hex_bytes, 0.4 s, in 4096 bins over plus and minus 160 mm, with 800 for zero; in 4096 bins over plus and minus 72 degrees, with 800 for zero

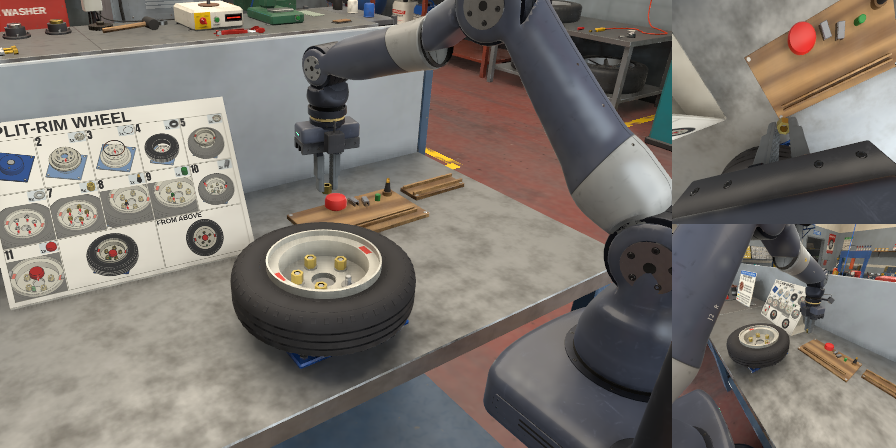R -10 450 982, 0 100 0, 92 0 38, 16. Base. Camera 573, 1 48 88, 100 -2 0

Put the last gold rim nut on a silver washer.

5CF74977380A80539BFF9800800800
